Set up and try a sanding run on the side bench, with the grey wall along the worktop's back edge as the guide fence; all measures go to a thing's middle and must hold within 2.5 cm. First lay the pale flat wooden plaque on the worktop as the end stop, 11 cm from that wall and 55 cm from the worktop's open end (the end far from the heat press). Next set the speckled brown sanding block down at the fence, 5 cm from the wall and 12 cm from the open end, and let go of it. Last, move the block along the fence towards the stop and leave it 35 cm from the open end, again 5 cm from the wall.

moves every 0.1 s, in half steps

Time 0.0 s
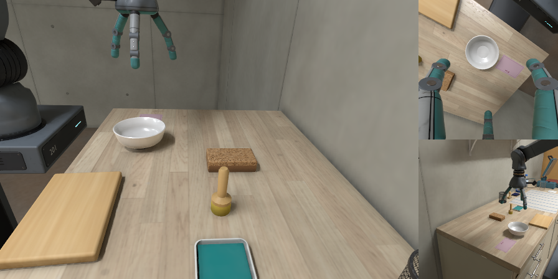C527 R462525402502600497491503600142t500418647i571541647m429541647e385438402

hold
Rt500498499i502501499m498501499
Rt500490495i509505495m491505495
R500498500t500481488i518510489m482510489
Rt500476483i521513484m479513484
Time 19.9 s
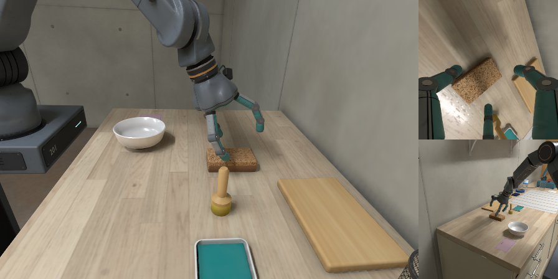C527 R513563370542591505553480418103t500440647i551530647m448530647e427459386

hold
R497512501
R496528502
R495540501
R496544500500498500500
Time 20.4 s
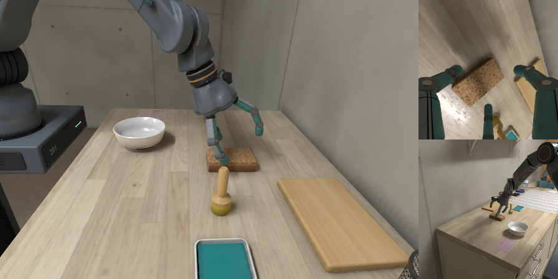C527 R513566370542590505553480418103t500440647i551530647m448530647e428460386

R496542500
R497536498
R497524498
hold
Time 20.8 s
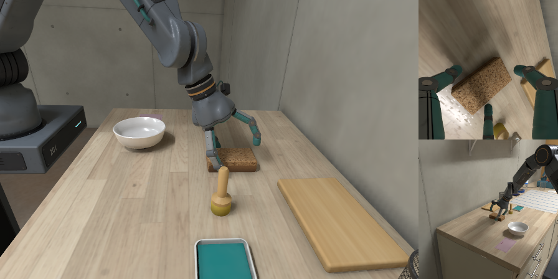C527 R513572370542591505554480418103t500440647i551530647m448530647e431462385

hold
Rt500509500i496498500m505497500
Rt500515500i490494500m510494500
Rm510494500
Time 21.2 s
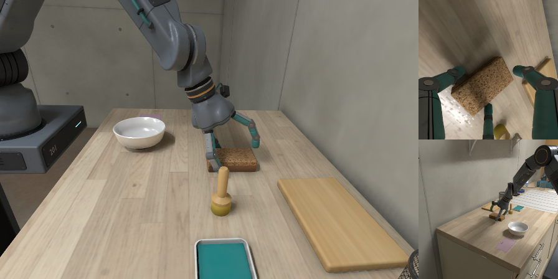C527 R513573370542591505554480418098t500444647i550529647m450529647e431463385

Rt500507500i490494500m510494500
Ri490494500m510494500
Rt500511500i490494500m510494500
Ri489494500m511494500
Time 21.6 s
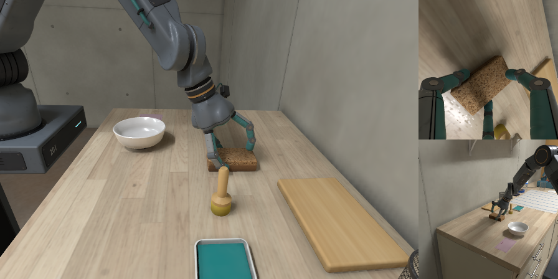C527 R513573370542591505554480418070t500455647i536521647m463521647e431463385

Rt500499500i495497500m500500499
Ri495497499m499498499
Rt500507498i495497498m506493498
Rt500516497i489494496m513491497
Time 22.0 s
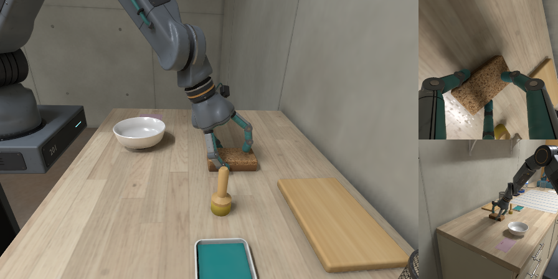C527 R513573370542591505554480418064t500456647i529517646m464522647e431463385

Rt500520496i485492495m519489495
Rt500517496i488493496m518487495
Rm516483494
Ri497498499m515480494
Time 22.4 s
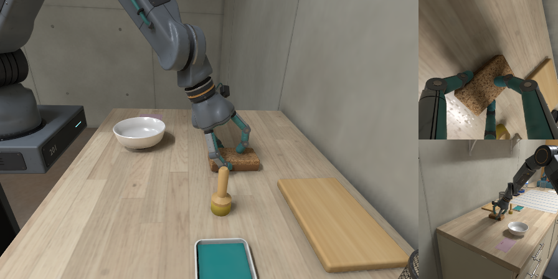C527 R513573370542590505554480418050t500461646i517510642m468526646e431463385

R500496500i498499499m514480494
R503480502
R507458504
R511440505m513479495
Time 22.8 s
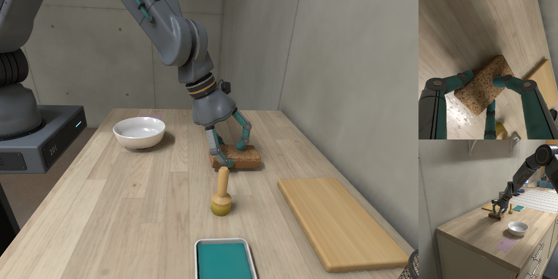C527 R513570371542591505554480418049t500461646i516509642m468525646e430462385

R511432505
R508448502
R504468500
hold
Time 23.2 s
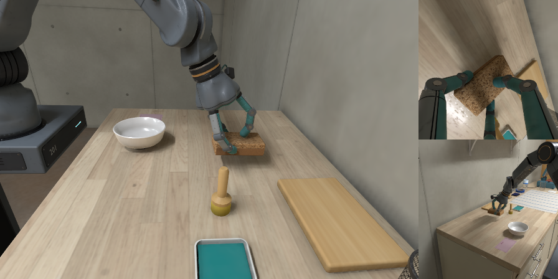C527 R515562371542591505554480418050t500461646i515509641m467525647e427459386

hold
hold
hold
R516498528501500498500
R535500559500500496500m513479494
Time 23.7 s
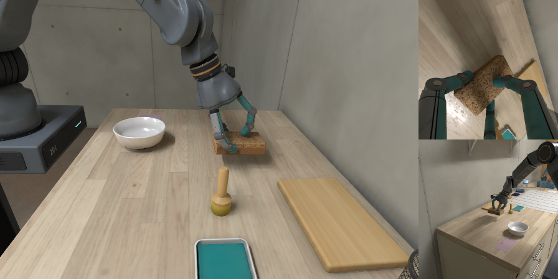C527 R515562371542591505554480418050t500461646i515509641m467525647e427459386

R553500593501502494500
R564498614501502491500
R568498626502502489500
R571498633502502489500
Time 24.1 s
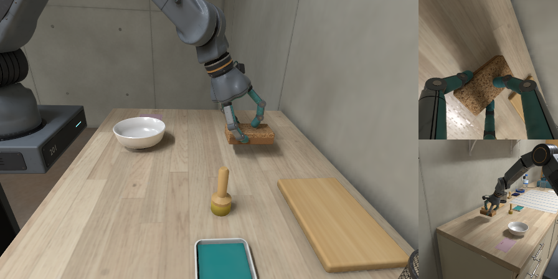C527 R524562386545589505552478418050t500460646i515509641m466524647e432462394

R574500636502502489500
R578500637502502489500
R579502640502502489500
R578504641502504489500
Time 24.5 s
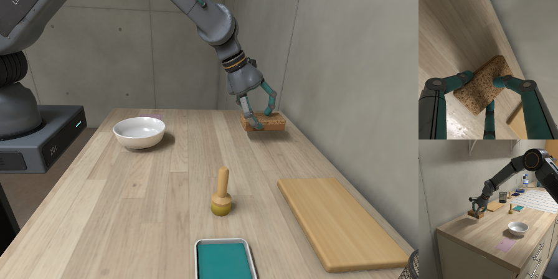C527 R536563407550587505550476417050t500460646i515509641m466524647e438468404

R575504637502504489500
R572504631500502488500
R566512615499502490500
R555524597501502491500m513478494
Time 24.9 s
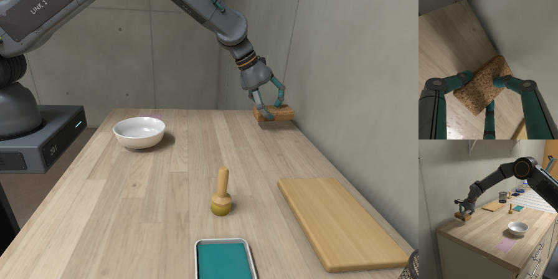C527 R548564428554584504548474416050t500460646i515509641m466524647e445477416

R542538570
R531546545
R522544525
R518538513t500512497m513488496
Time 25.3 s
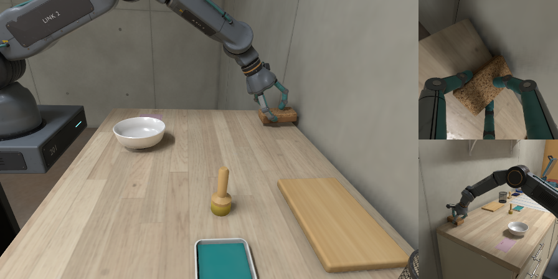C527 R554570436556583504546473415050t500460646i515509641m466523647e449486421

R512524507t500504499m504495499
Rt500499500i501501500m499500500
R500502500t500497500i503502500m496500500
R496500500t500495500i505503501m495501500
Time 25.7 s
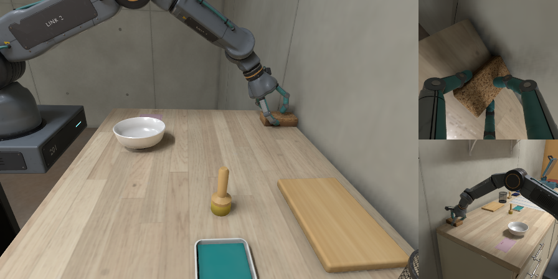C527 R556573438556583504546473415052t500459646i516509641m465525647e451489422

R494498499t500484500i524514504m485505500
Rt500485500i525514505m485505500
Rt500493500i523513504m492502500
Rt500501500m500499500
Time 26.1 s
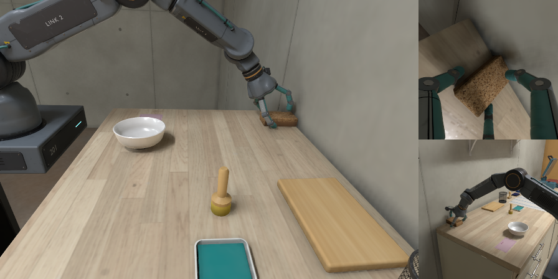C527 R555574438556583504546473415090t500444647i539523646m451529647e451488422

Ri506503500m503498500
hold
R498494499i502501500m501499500
R492478498
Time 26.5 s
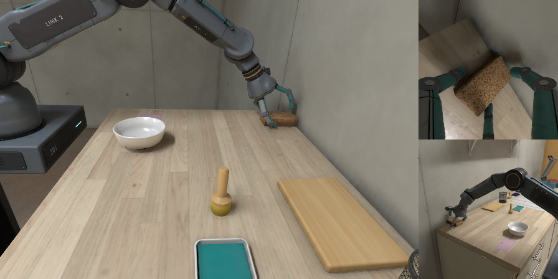C527 R555573438556583504546473415090t500447647i545526647m454527647e451488422

R485460498
R479444496
R476438497
R477444495
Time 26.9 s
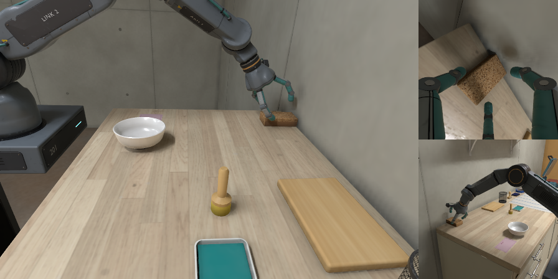C527 R553567438556583504546473415090t500447647i546526647m454527647e448483421

R480452497
R488466497
hold
hold
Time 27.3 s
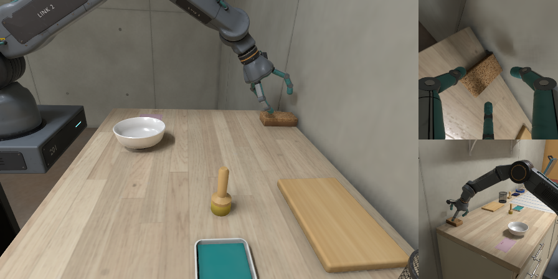C527 R551561437556583504546473415090t500447647i546526647m454527647e445479421

hold
hold
hold
R510514499
R522532499
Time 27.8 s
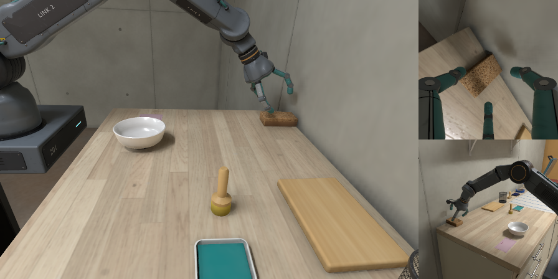C527 R551562437556583504546473415090t500447647i546526647m454527647e445479421

R529550499
R528556501
R520550498
R513540498
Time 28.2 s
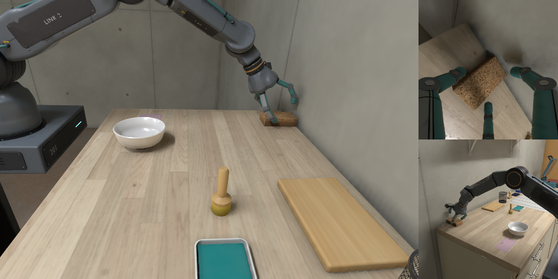C527 R555569438556583504546473415090t500447647i546526647m454527647e450487421

R507526497
hold
hold
Rt500506500i495497500m505497500
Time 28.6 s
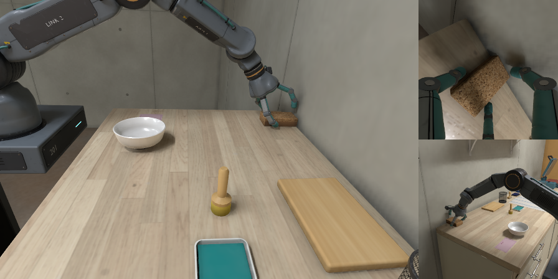C527 R556573437556583504546473415090t500447647i546526647m454527647e451489421

Rt500512500i490494500m510494500
Rt500512500i490494500m510494500
Rt500512500i490494500m510494500
Rt500511500i490494500m510494500
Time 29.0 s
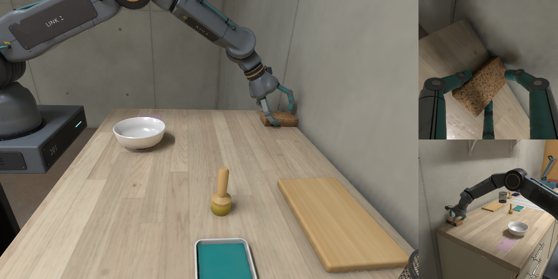C527 R556573437556583504546473415069t500458647i536521647m462523647e451489421

Rt500503499i497498499m504496499
Rt500505498i494497498m509492497
Rt500508497i493496497m513489496
Rm511490497
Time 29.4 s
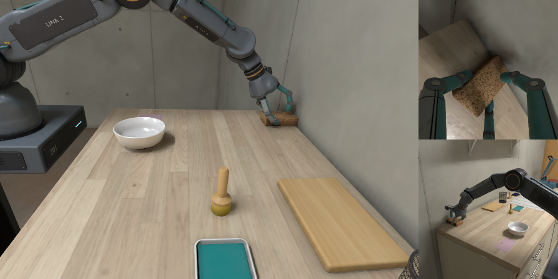C527 R556573437556583504546473415061t500459647i529517645m465523647e451489421

Rt500513498i493496498m512488497
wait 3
Rm512486496
hold
R498498496
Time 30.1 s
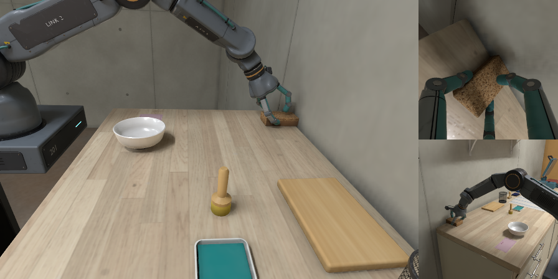C527 R556573437556583504546473415056t500460647i522513643m465524647e451489421

R498500485
R498502466t500512497m511485496
R500502439
R503502415
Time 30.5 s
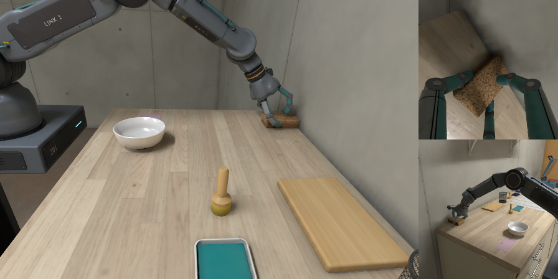C527 R556573432556583504546473415055t500460647i522513643m465524646e451488419

R505504395
R508504383
R510504377
R511502375
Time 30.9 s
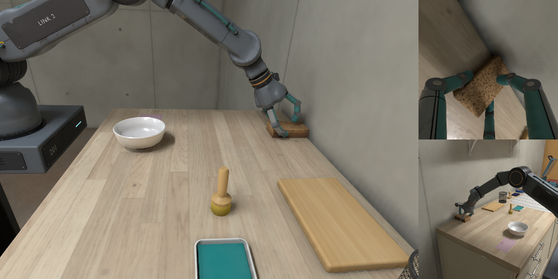C527 R557573418556583505546473415055t500461646i522513643m465524646e452487410

R511502375m511484496
R510502377
R508502380
R508502383
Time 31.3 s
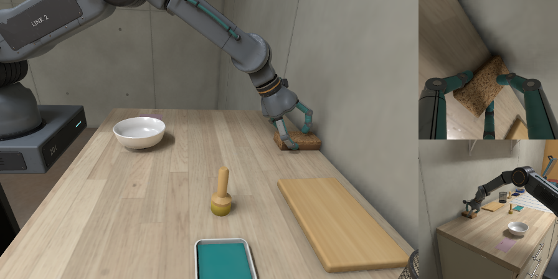C527 R559573397556583505546474415055t500461646i522513643m465524646e453488400

R508502395498498499500
R507504408m510483496
R504502428
R503502445t500508498m509491498
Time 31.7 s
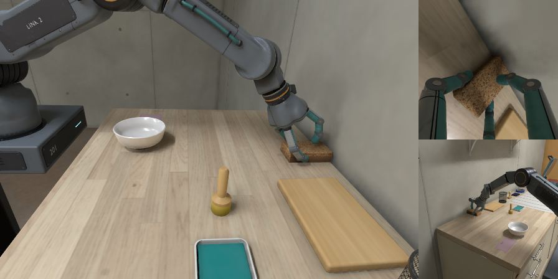C527 R560573383556582505547473416055t500460646i522513643m465524646e454490392

R500502465t500503500m503496500
Rt500499500i501501500m499501500
R496500491t500497500i503502500m497501500
R494498499t500495500i505503501m495502500
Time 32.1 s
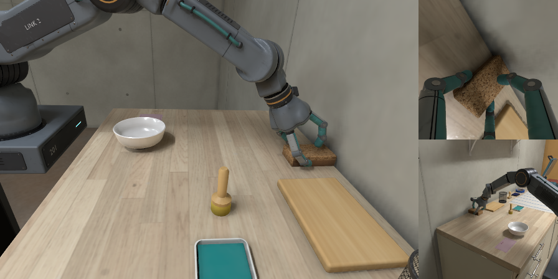C527 R560574380556582505547473416060t500458646i523514643m463526647e454491390

R493496500t500485500i520511503m486505500
R495494501500500500500t500487500i520511503m488503500
Rt500493500i517510502m494500500
Ri509505500m500498500
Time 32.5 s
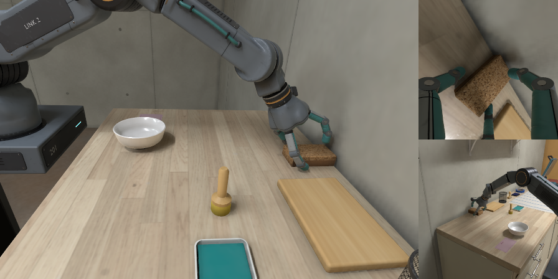C527 R560573380556583505547473416089t500446647i542524647m452529647e453490390

hold
hold
R488472500i501501500
R475442499499500502500t500494500i506504500m495502500
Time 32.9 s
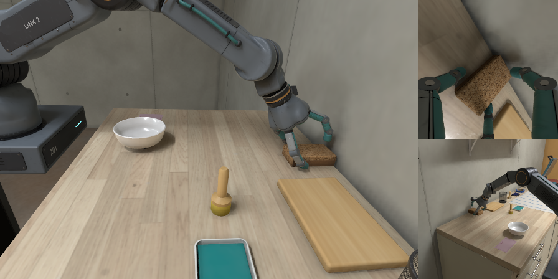C527 R559572380556583505547473416090t500447647i545526646m454527647e453490390

R450408498500500504500t500485500i514508500m488507500
R428390496498500511500
R412386495498500518500
R404390493498500522500i503502500
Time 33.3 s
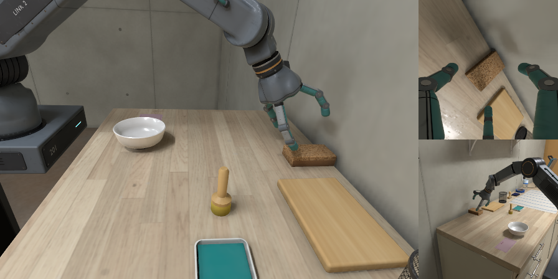C527 R549556380552585504548475416118t500432647i558534646m442534647e445477390

R406402489499500525500
R413414489499500525500
R426428490498500522500
R440444494498500518500
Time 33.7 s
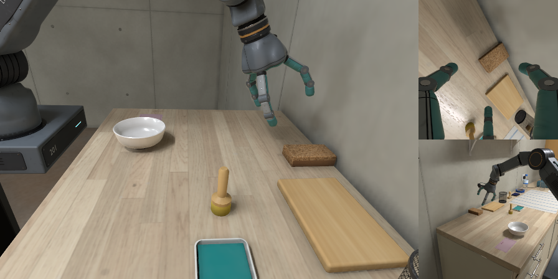C527 R536543378542591504551480416120t500432647i559534647m442534647e436466391

R460462497499500513500
hold
hold
hold
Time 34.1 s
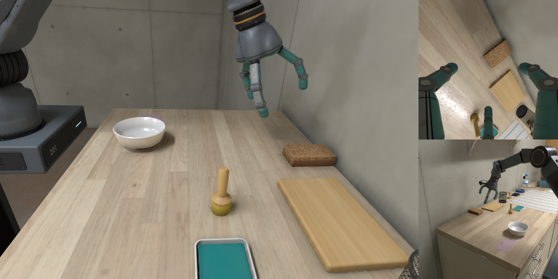C527 R532540378538593503552482416120t500432647i559534647m442534647e433464391

hold
hold
hold
hold
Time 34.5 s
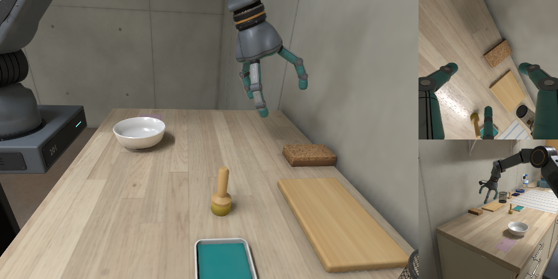C527 R532540378538593503552482416120t500432647i559534647m442534647e433464391

hold
hold
hold
hold
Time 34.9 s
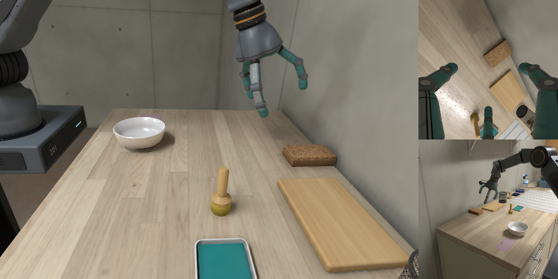C527 R532540378538593503552482416120t500432647i559534647m442534647e433464391

done
